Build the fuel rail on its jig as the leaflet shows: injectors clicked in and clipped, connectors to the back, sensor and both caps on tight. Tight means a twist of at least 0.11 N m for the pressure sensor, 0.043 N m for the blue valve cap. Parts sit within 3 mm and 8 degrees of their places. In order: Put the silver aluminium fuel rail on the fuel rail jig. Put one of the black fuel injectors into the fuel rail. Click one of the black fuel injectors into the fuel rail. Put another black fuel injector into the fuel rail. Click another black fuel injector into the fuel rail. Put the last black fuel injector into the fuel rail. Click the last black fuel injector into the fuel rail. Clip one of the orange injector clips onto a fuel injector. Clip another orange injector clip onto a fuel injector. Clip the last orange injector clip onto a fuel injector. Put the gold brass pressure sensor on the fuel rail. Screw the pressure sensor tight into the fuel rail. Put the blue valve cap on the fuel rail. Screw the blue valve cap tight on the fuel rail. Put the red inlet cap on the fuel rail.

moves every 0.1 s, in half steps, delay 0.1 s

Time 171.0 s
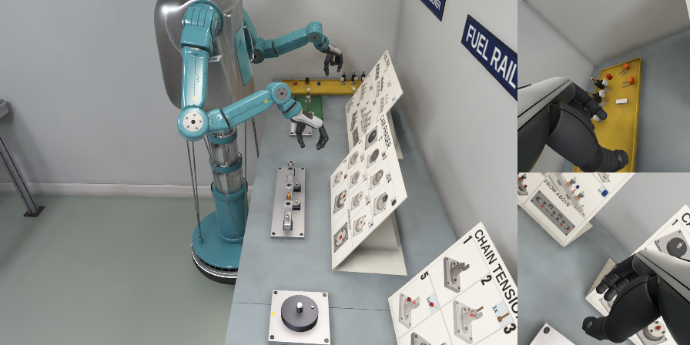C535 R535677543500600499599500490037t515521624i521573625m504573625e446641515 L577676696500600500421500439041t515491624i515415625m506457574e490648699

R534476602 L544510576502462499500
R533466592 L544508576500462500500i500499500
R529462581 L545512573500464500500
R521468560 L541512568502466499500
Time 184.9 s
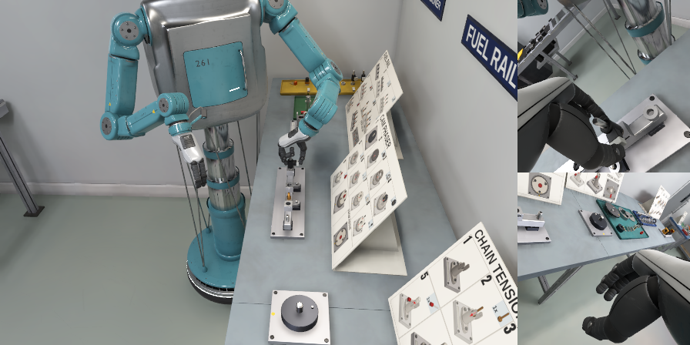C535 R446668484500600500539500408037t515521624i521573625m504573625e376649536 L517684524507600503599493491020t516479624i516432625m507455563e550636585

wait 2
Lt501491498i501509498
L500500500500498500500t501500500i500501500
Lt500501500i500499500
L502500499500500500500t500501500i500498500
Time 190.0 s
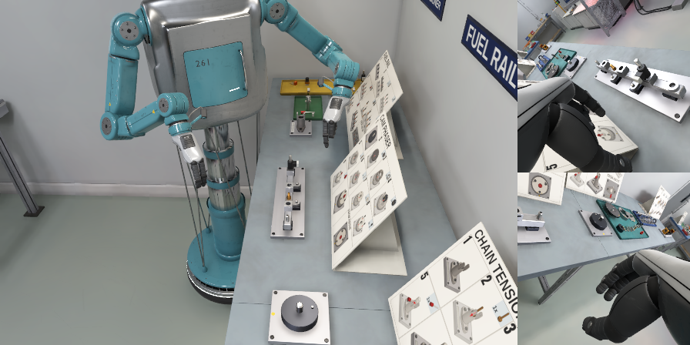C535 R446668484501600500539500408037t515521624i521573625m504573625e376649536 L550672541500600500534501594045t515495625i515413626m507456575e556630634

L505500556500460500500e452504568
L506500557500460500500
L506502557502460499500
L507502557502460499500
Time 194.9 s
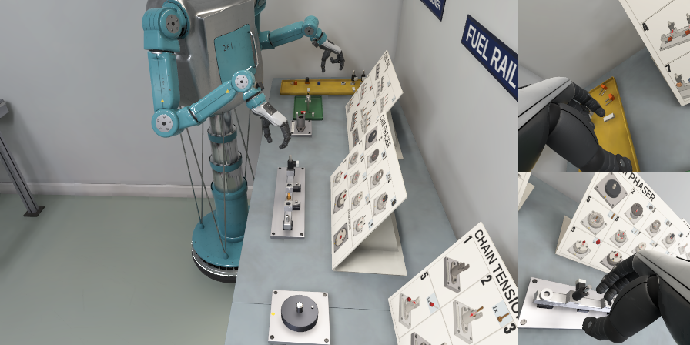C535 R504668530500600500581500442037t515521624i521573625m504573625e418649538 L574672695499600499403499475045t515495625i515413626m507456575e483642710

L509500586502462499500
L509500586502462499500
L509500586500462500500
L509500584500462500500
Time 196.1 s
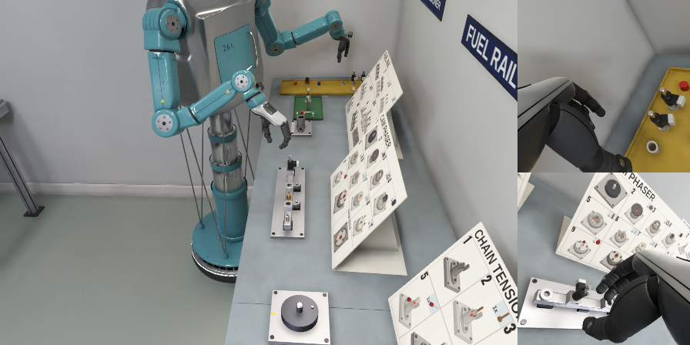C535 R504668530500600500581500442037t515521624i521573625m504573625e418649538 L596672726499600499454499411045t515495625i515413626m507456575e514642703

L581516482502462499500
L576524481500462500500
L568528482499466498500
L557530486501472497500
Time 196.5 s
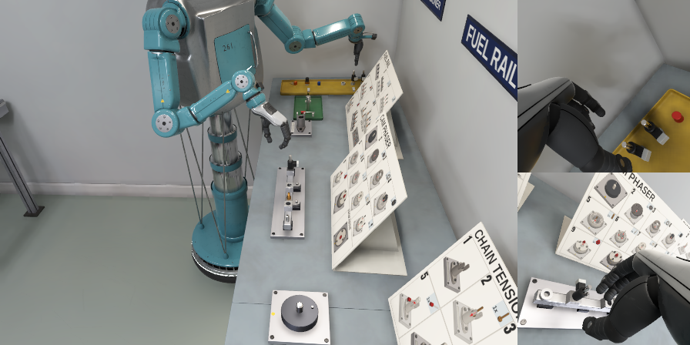C535 R504668530500600500581500442037t515521624i521573625m504573625e418649538 L610676723499600499477499403045t515495625i515413626m507456575e530638695

L539526490502482499500
L521518493502490499500
hold
L502504499
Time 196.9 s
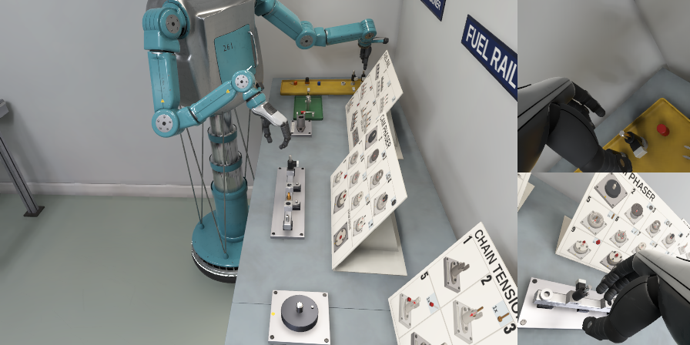C535 R504668530500600500581500442037t515521624i521573625m504573625e418649538 L617680721499600500489500401045t515495625i515413626m507456575e541631688

hold
hold
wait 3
L501500497
hold
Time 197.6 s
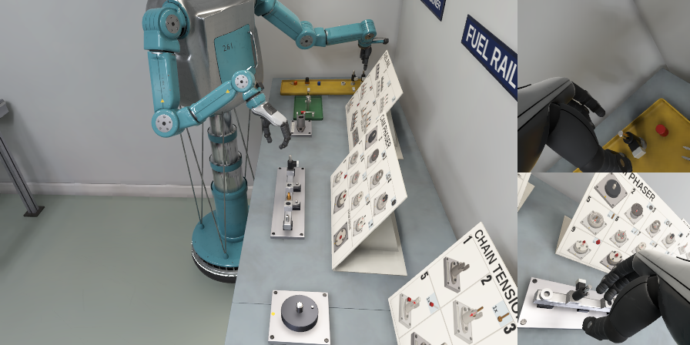C535 R504668530500600500581500442037t515521624i521573625m504573625e418649538 L618680721500600500489500401045t515495625i515413626m507456575e541631688

hold
L500502500
hold
L500500500
L500508500t500497500i500504500
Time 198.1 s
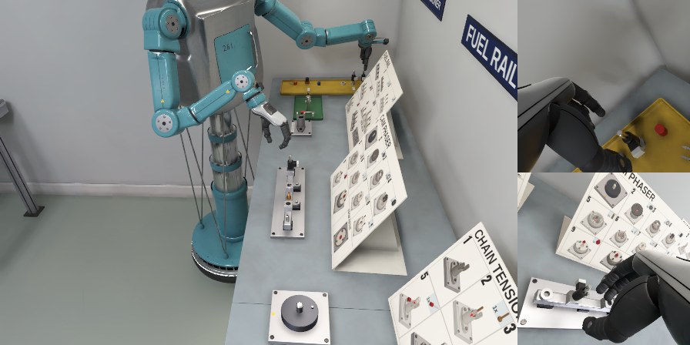C535 R504668530500600500581500442037t515521624i521573625m504573625e418649538 L618681721500600500489500401045t515495625i515413626m507456575e542631688

L500522500498498501500
L501538497t500497500i500504500
L501546497t500497500i500504500
L501550497i500505500
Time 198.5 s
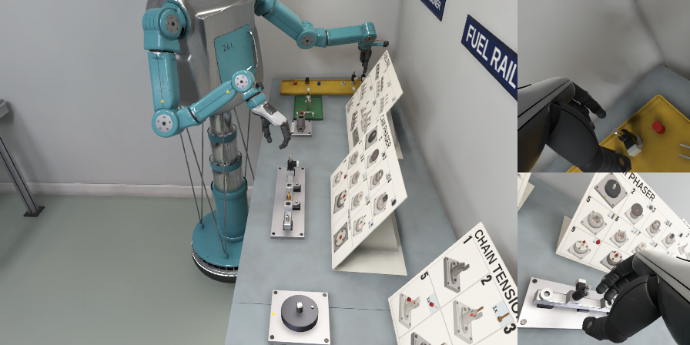C535 R504668530500600500581500442037t515521624i521573625m504573625e418649538 L618686720499600500489500401040t515492625i515417626m507456575e543631686

L500546500499500498500t500497500i500505500
L500536500i500505500
L500524500t500497500i500505500
L500514500t500497500i500505500
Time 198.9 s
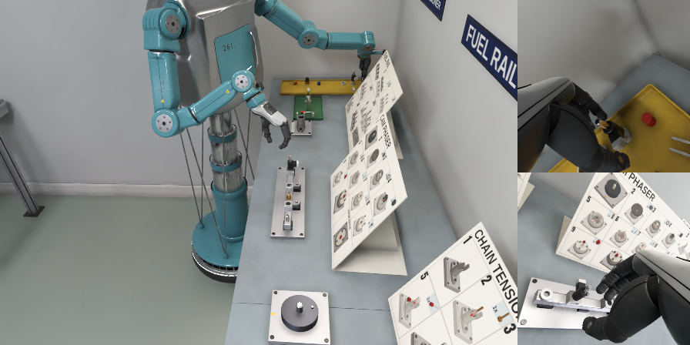C535 R504668530500600500581500442037t515521624i521573625m504573625e418649538 L618695720500600499489499401034t515489625i515423626m507456575e544630685

Lt500496500i500506500
Lt500496500i500506500
Lt500496500i500506500
Lt500495500i500506500
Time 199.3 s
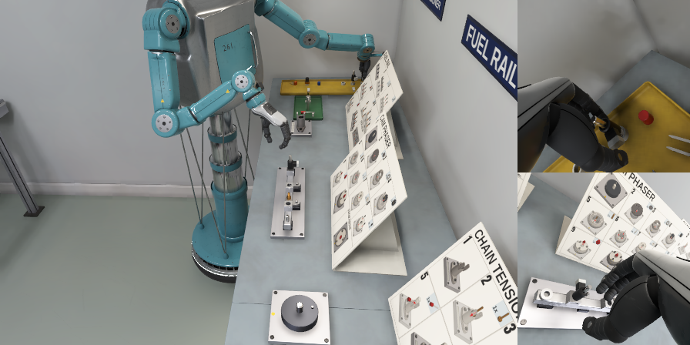C535 R504668530500600500581500442037t515521624i521573625m504573625e418649538 L618696720500600499489499401028t515485625i515428626m507456575e544629685

Lt500495500i500506500
Lt500495500i500504500
L500498500t500493499i501507498m500500499
L500480500t501487497i502514496m500500497
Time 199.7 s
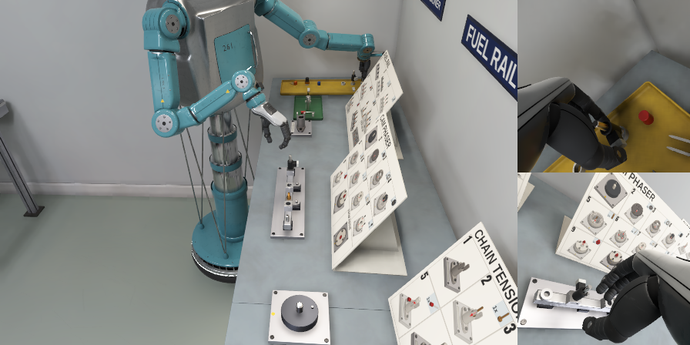C535 R504668530500600500581500442037t515521624i521573625m504573625e418649538 L618696720500600499489499401023t515482625i515432626m507456575e544629685

L502458499500502500500t501481495i503519493
L500434500500506500500i503518494m500500497
L498420501500510500500t501480496i503519494m500500497
L494414496500516500500m500500497
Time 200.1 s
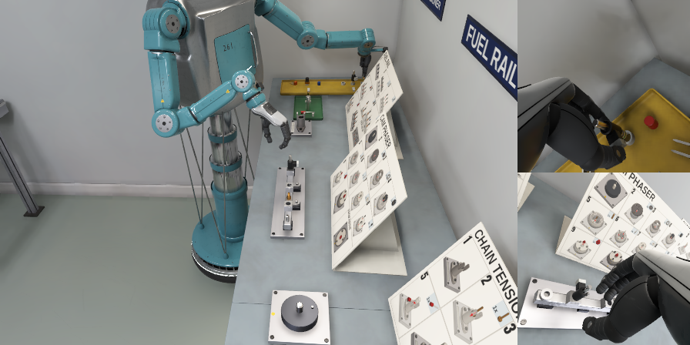C535 R504668530500600500581500442037t515521624i521573625m504573625e418649538 L618686720500600499487499401020t515481624i516434625m507456571e541632688

L492418488498522501500t502480496m500500497
L483436476498528501500e468516528
L475454466498534501500m500500497
L470468458498538501500
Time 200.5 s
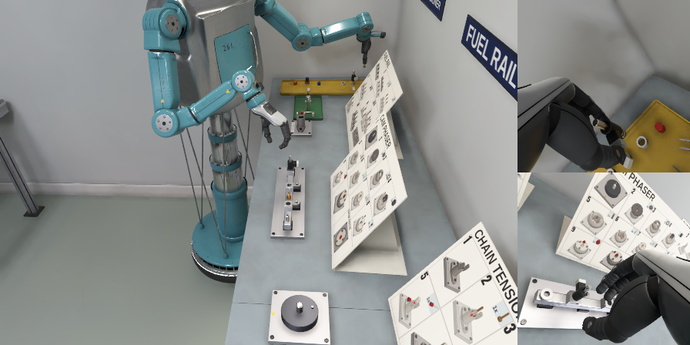C535 R504668530500600500581500442037t515521624i521573625m504573625e418649538 L615671717501600499470499405020t515481624i516434625m507456568e534636693

L467474454498540501500m500500497
L466480453498540501500
L466484453498540501500m500500497
L466490451499538503500
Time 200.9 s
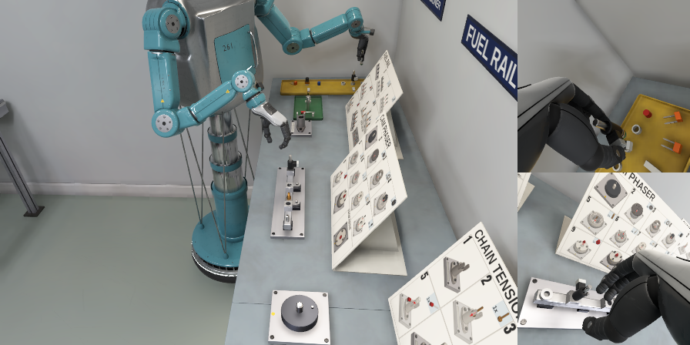C535 R504668530500600500581500442037t515521624i521573625m504573625e418649538 L609665707500600498444498417020t515481624i516434625m507456565e524641696

L466494451498538501500
L465498449498540501500m500499499
L465500449498540501500
L465500449498538501500
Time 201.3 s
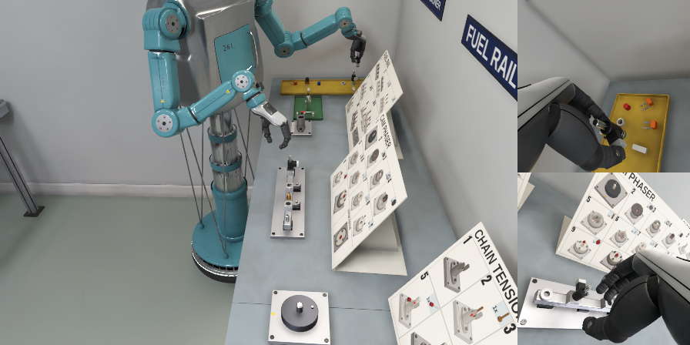C535 R504668530500600500581500442037t515521624i521573625m504573625e418649538 L602664698499600498425498434020t515481624i516434625m507456563e518643698

L466500451498538501500e466504518
L466500451499538503500
L466500451499538503500
L465498449498540501500
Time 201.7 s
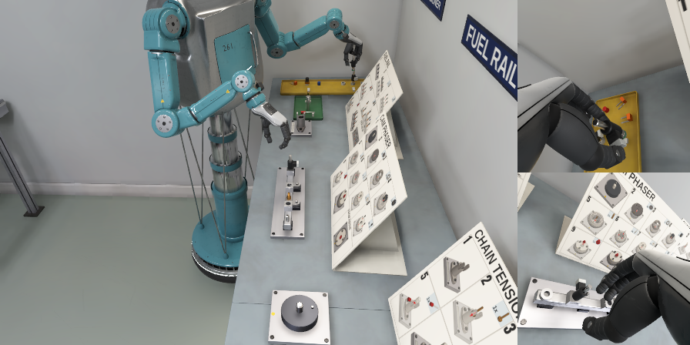C535 R504668530500600500581500442037t515521624i521573625m504573625e418650538 L595664687498600498410497457021t515481624i516434625m507455562e511645701

L465500449498540501500
L463500449499538503500
L465500449499538503500t503480496
L465500449498540501500
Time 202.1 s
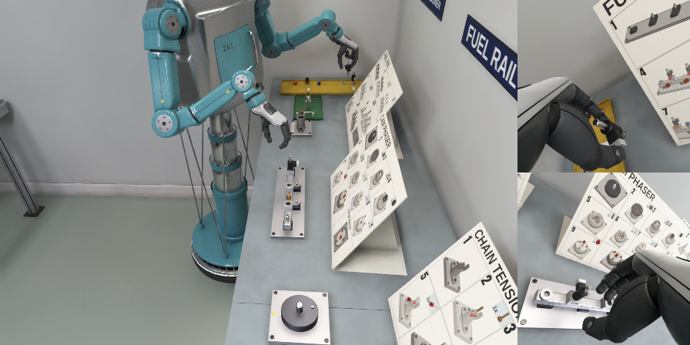C535 R504668530500600500581500442037t515521624i521573625m504573625e418649538 L586664675496600498401496487021t515481624i516434625m507455562e504645704

L465500449498540501500
L465498449499538503500
L466500451499538503500
L466500451499540503500
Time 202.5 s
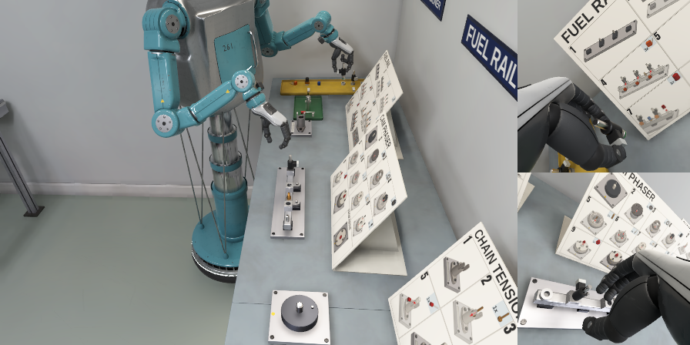C535 R504668530500600500581500442037t515521624i521573625m504573625e418649538 L579664664495600499401495516021t516480624i516434625m507455562e502644706

L466500451498538501500
L467500454498534501500
L473498461498530501500
L482498473501520502500
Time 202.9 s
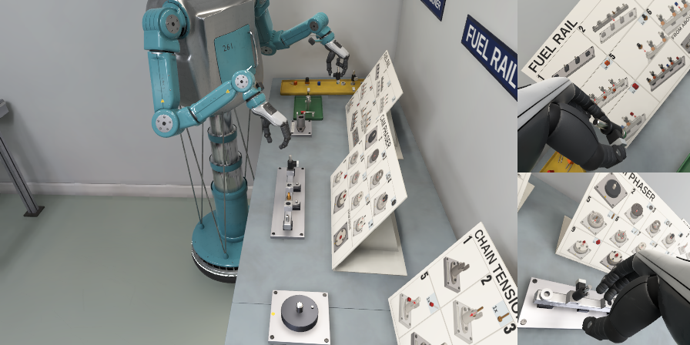C535 R504668530500600500581500442037t515521624i521573625m504573625e418650538 L572664655494600500409495541021t516480624i516434625m507455562e502643708

L490500484501512502500
hold
hold
hold
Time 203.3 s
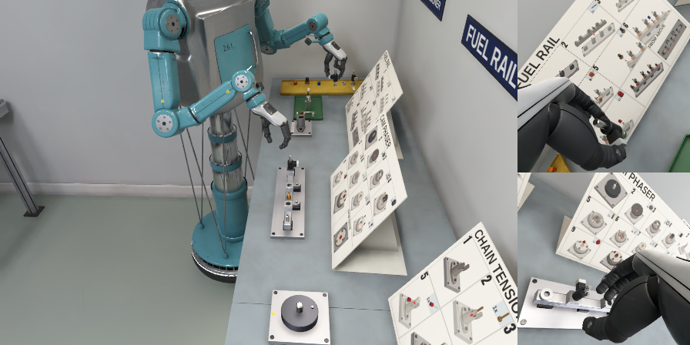C535 R504668530500600500581500442037t515521624i521573625m504573625e418650538 L570664652493600501413494548021t516480624i516434625m507455562e503642708

L500500500 B501499497
B502497489
B503493478
B504490466
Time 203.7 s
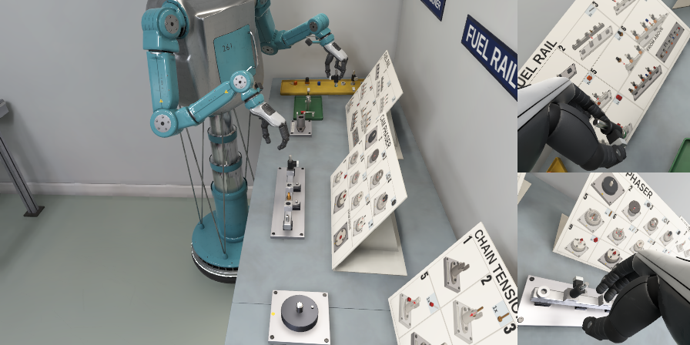C535 R501667526500600500579500439037t515521624i521573625m504573625e415650537 L571664646493600501414494551021t516480624i516434625m507455562e506642705

B505487456
B506484447
B508481439
B508479432
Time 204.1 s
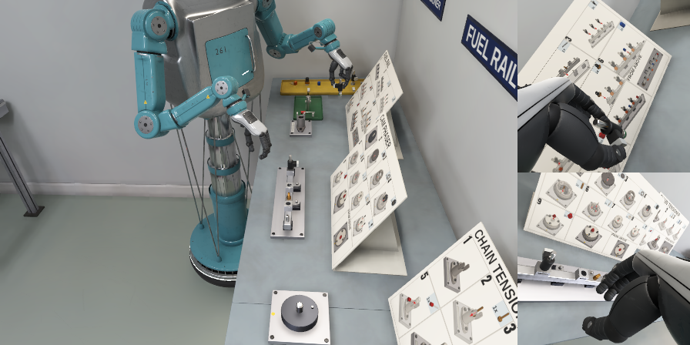C535 R483667512500600500569500427037t515521624i521573625m504573625e400649536 L571664620493600502423494564021t516480624i516434625m507455562e516642687

B508478427
L498498501 B509478424
B509477423
B509477423
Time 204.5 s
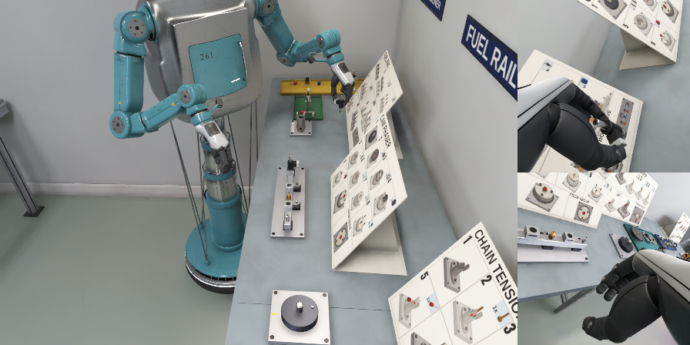C535 R454667497501600500550500414037t515521624i521573625m504573625e378649540 L564664581494600503440494580021t516480624i516434625m507455562e526642660

B509478425
B508479430
B507480436
B507483443
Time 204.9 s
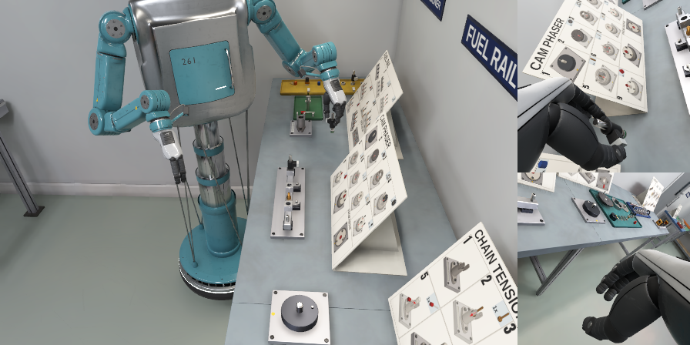C535 R423668489501600500530500405037t515521624i521573625m504573625e359649547 L549664548495600505458494591021t516480624i516434625m507455562e529642633

B506486451
L502500499498500501500 B505489461
B503492472
L501500502 B502495484
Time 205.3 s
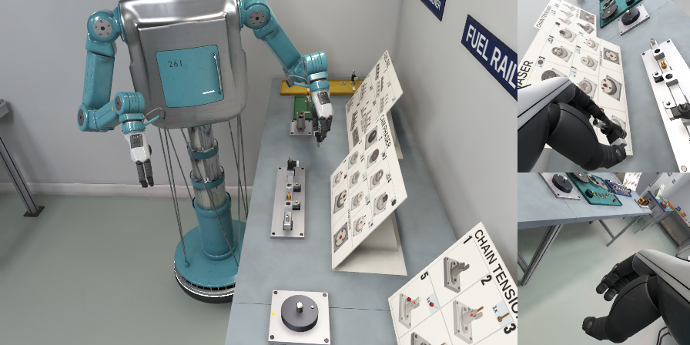C535 R406668487501600500518500402037t515521624i521573625m504573625e349649553 L538664530495600505470494595021t516480624i516434625m507455562e528642617

hold
hold
L495500491500516500500 B500500500
L486500484500530500500
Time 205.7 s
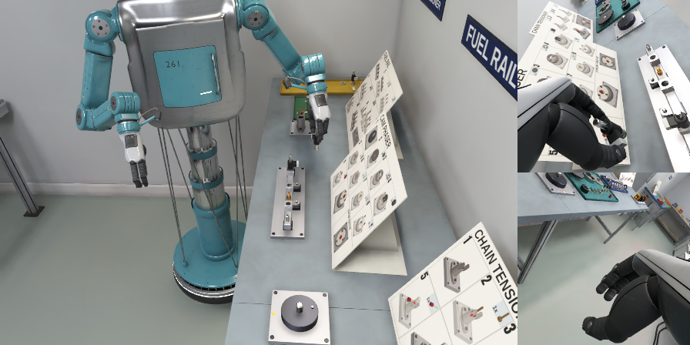C535 R404668488500600500517500402037t515521624i521573625m504573625e348650554 L537664528495600505475494597021t516480624i516434625m507455562e529642616

L482500479500538500500
L482502479503540501500
L484502478503540501500
L482500479501540502500
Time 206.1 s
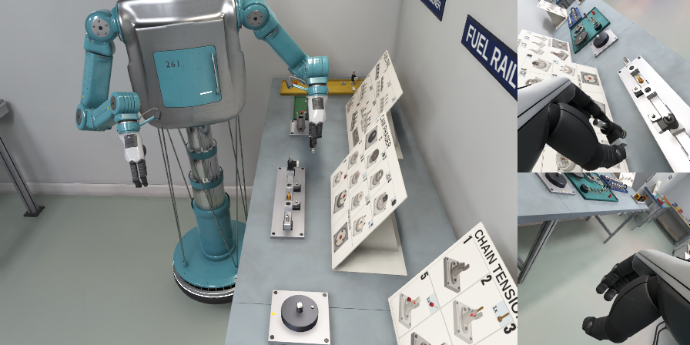C535 R404668488500600500517500402037t515521624i521573625m504573625e348649554 L533664524497600507503493600021t516480624i516434625m507455562e535639611

L482500479500540500500
L482500479500540500500
L482500479501540502500
L483500481501540502500
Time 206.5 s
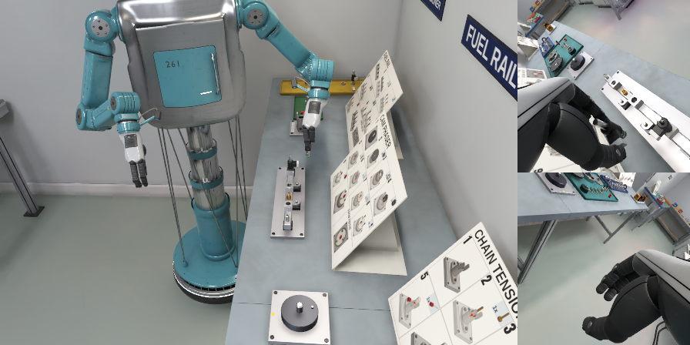C535 R404668487500600500517500402037t515521624i521573625m504573625e348650554 L529664519499600508531492595021t516480624i516434625m507455562e541636605

L483500481502540499500
L482500479502540499500e510494456
L482500479500540500500
L482500479500540500500
